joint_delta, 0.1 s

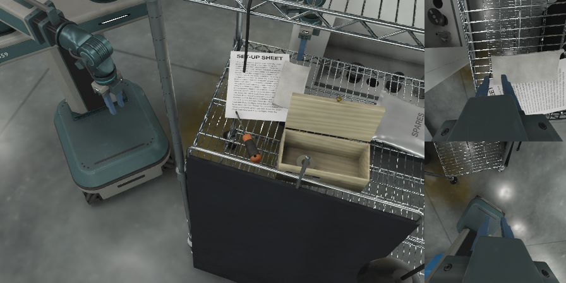R joints -29 19 22 0 -90 0, 432 48 864, -1 0 -100, 50 -87 -1, 24. L joints 49 134 139 0 -90 -3, 496 674 863, 0 0 -100, 72 -70 0, 27. Torso joints 613. Camera 1213 4 1812, -48 22 -85, 44 90 -1

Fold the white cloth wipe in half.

L501500500500500500500 T498
